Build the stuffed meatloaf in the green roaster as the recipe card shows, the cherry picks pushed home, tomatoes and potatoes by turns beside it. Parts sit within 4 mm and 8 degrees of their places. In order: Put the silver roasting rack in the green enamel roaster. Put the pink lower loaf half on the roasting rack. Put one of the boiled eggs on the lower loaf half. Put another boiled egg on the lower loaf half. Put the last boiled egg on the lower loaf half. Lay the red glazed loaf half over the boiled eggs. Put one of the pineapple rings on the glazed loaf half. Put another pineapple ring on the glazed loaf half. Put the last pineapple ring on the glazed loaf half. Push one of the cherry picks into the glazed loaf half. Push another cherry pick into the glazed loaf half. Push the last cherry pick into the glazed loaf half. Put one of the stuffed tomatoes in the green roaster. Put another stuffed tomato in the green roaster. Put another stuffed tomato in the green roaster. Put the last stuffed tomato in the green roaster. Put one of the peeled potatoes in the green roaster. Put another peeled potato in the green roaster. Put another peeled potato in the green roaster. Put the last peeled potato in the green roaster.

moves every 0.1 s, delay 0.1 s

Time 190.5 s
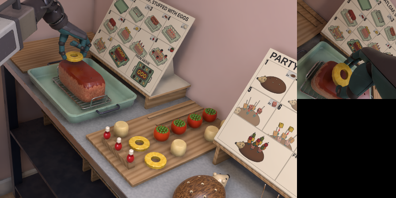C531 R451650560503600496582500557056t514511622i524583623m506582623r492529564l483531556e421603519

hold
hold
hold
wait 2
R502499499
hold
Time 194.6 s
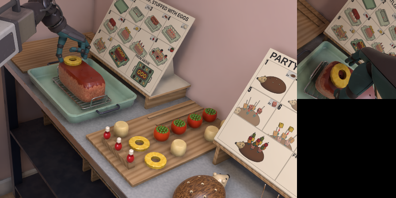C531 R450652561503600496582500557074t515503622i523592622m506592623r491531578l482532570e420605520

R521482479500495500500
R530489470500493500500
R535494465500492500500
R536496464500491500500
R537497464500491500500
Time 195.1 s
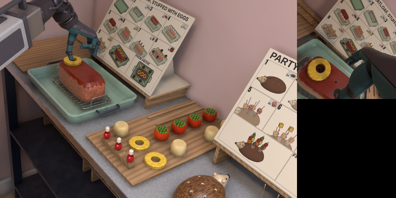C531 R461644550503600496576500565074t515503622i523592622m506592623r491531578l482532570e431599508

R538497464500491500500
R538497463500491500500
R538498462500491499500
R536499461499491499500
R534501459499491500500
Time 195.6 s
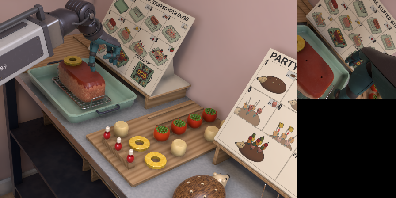C531 R482642531504600497564500577074t515503622i523592622m506592623r491531578l482532570e450598490

R532503458500491500500
R530505457500491500500
R528506457500491500500
R526507456499492500500
R523511455499492500500
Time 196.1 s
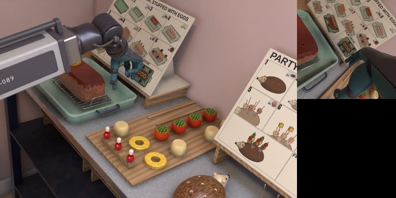C531 R497644512505600498551500586074t515503622i523592622m506592623r491531578l482532570e466599470

R520514454500492500500
R519516454500492500500
R518518455499492500500
R516522462499492500500
R513527470499494500500
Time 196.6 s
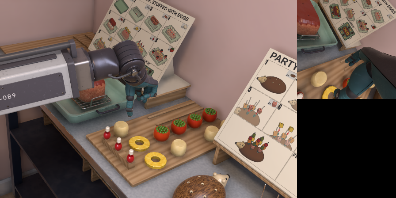C531 R510652486505600499535499594074t515503622i523592622m506592623r491531578l482532570e479605450

R509530481499497500500
R505531489
R503527495
R501522499
R501515501
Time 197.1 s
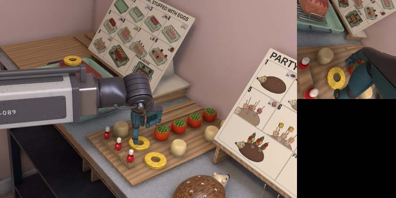C531 R515667476505600499530500595074t515503622i523592622m506592623r491531578l482532570e484618442

R501511500
R501506500
hold
hold
hold
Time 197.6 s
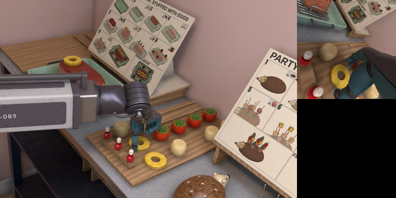C531 R515672476505600498530500595074t515503622i523592622m506592623r491531578l482532570e484622442

hold
hold
R500500501
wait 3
R501504500
R501507500
R501507499
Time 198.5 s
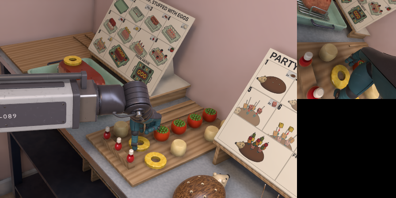C531 R514672476505600498530500595074t515503622i523592622m506592623r491531578l482532570e483622442

R502506499
R502505500
R501504500
hold
R500501500
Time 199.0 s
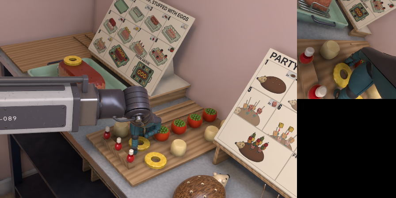C531 R515675476505600498530500595074t515503622i523592622m506592623r491531578l482532570e484624442

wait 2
Rt501501500i500498501m500499500
Rt501505500i500495501m500495500
Rt501508500i500492501m500492500
Rt501510500i500496500m500495500
Rt500506500i500497500m500495500
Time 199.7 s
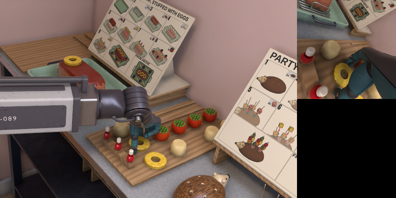C531 R515675476505600498530500595069t515505622i523589623m506589623r491531578l482532570e484624442

Rt500501500i500497500m500496500
Rt500497500i500499500m500499500
Rt500505499i500497500m500497499r500500498l501500499
R501501500t501514499i500495500m500494499r501499496l501499496
Rt501518498i500492500m500492498l502499496
Rr500499496l502499496
Rt501519497i499489499m500489498r500499496l501499496
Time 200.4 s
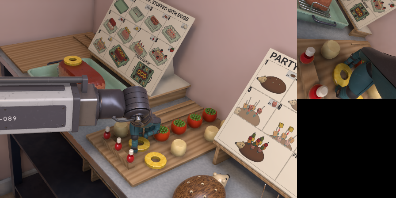C531 R515675476505600498530500595058t515510622i524583623m506583623r492531576l482532568e484624442

R501500500r500499496l501499496
R501498500i499490500r500499496l501499496
R501497500r500499496l501500497
R501496500t501518497r500499496l501500497
R501494500r500499496l500500498
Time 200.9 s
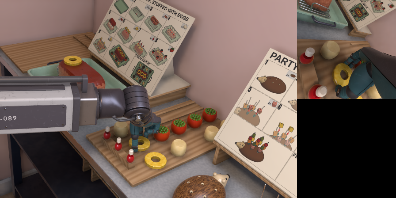C531 R515675476505600498530500595057t515511622i524583623m506583623r492529570l484530561e484624442

R501493500r500499496
R501492500
R501492500t501519497r500500497l500501499
hold
hold
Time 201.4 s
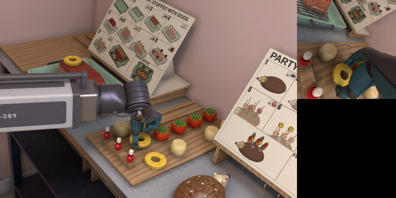C531 R515671476505600498530500595057t515511622i524583623m506583623r492528566l483530558e484621442

hold
R501493501r500501498
R501484501
R501474501
R500468503
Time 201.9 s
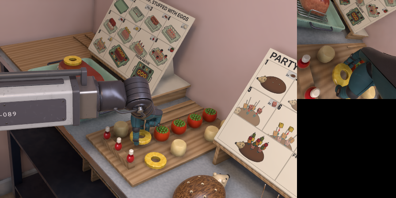C531 R515669476505600498530500595057t515511622i524583623m506583623r492529565l483531557e484618442

R499463508
R497461515
R492469526500505500500
R488480535500510500500
R486489540501512500500
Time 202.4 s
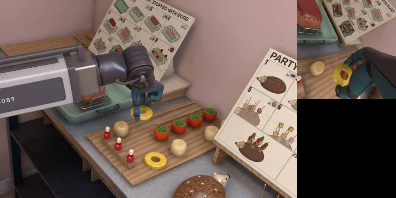C531 R513649483505600498533500595057t515511622i524582623m506583623r492529564l483531557e481603448

R485493542501511501500
R483495542500511500500
R481494542500511500500
R479495541501510500500
R478497540501510500500
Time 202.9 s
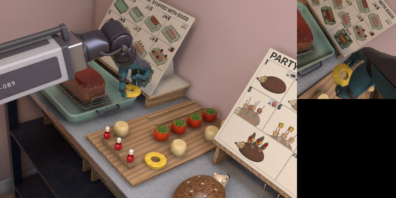C531 R503645504504600496552501585056t515511622i524582623m506583623r492529564l483531557e469600467

R476499537501510500500
R474499536501509500500
R472500534500508500500
R470500533500507500500
R468501532501507500500
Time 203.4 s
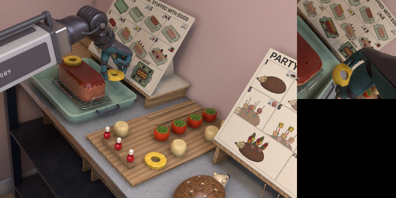C531 R488644524504600496566500575056t515511622i524582623m506583623r492529564l483531557e454599485

R467501531501507501500
R468502530500506501500
R469503529500506500500
R473505525500506500500
R477506521500506501500
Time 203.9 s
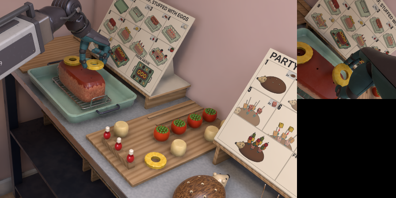C531 R470645540504600496575500566056t515511622i524582623m506583623r492529564l483531557e437600500

R483509517
R488511513
R494510508501500500500
R497508505
hold
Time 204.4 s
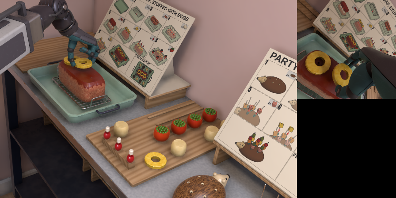C531 R460649548503600496579500562056t515511622i524582623m506583623r492529564l483531557e429603508

hold
hold
R501500500
R501501500
R500503499
R500505499
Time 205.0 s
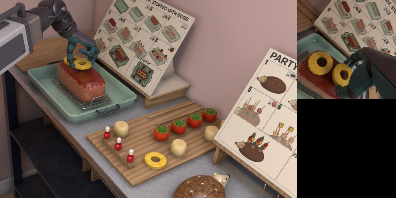C531 R460651549503600496579500562056t515511622i524582623m506583623r492529564l483531557e429604508

R500506500
R501506500
R501505499
R501504499
R501503499
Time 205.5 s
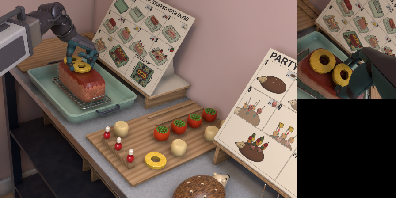C531 R459654549503600496579500562056t515511622i524582623m506583623r492529564l483531557e428607508

R501502500
hold
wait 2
R501501499t501510499i499495500m500495500
Rt501500500i500499500m500499500r500500499
Rt500499500i500501500m500501500r500500499
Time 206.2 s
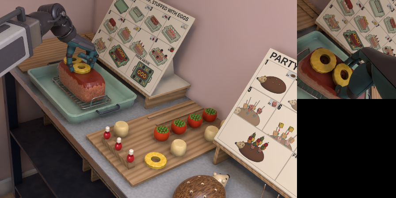C531 R459655549503600496579500562057t515511622i524583623m506583623r492529564l483531557e428608508

Rt500499500r499500500
Rt500499500i500501500r499500500
Rt500498500m500501500r500500499
Rt500494500i500504500m500505500r500500501l500500501
Rt500491499i500507499m500508499r500500503l500500502
Rt500494500m500506500r499501509l500500509
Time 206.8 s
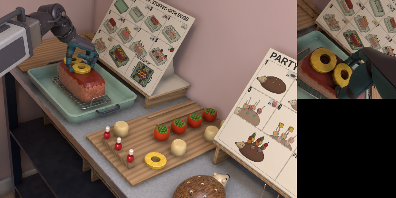C531 R459655549503600496579500562064t515508622i524586623m506586623r492529565l483531557e428608508

Rt500498500l500500506
Rt500501500r500501506l500501508
Rr500502504l500501505
Rr500501503l500501505
Rr500501502
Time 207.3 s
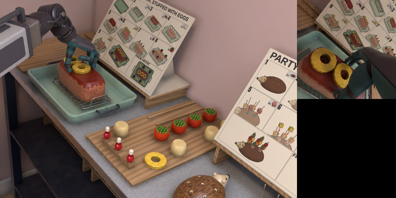C531 R459655549503600496579500562075t515503622i524592622m506592623r492530575l482531567e428608508

Rr500500501l500501502
Rl500501502
hold
hold
hold
R502499499
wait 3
R501494500
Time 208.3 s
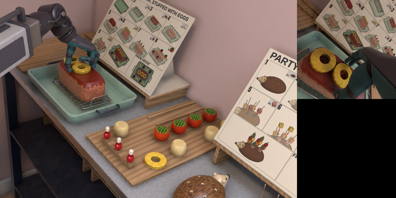C531 R459655549503600496579500562075t515503622i524592622m506592623r492531578l482532570e429608507

R502487499
R505480496
R511477492
R522482483499498500500
R531490475499497500500
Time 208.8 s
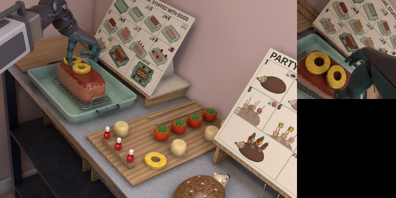C531 R461647547503600497579500562075t515503622i524592622m506592623r492531578l482532570e430602506

R536495470500496500500
R538497469500496500500
R539498468500496500500
R539497468500496500500
R539497467500496500500
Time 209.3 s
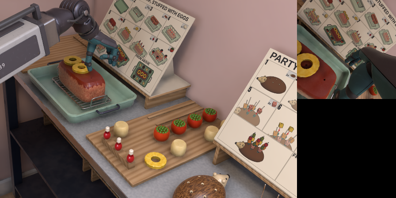C531 R480644533503600496574500567075t515503622i524592622m506592623r492531578l482532570e446599493

R538498465500496500500
R537500462500496499500
R536501460500496499500
R534503460500496500500
R532505460499497500500
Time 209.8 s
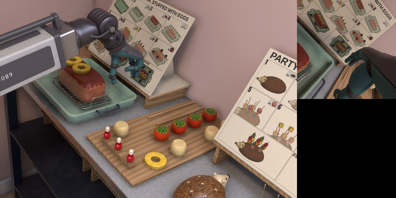C531 R500643514504600497568499573075t515503622i524592622m506592623r492531578l482532570e464598477

R528506458499497500500
R523507456500497500500
R520508455500497500500
R518509455499496500500
R516510454499496500500
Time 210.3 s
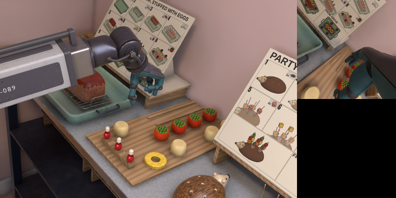C531 R515646492504600497564500577075t515503622i524592622m506592623r492531578l482532570e477601459

R515511454500497500500
R515513454500497500500
R514515455499497500500
R512521461499497500500
R510526469499498500500
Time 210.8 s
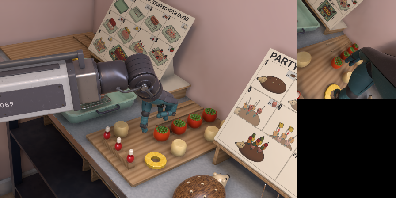C531 R524653468504600498558500581075t515503622i524592622m506592623r492531578l482532570e485606438

R507529480499499500500
R504528490
R502525497
R501521500
R500516501
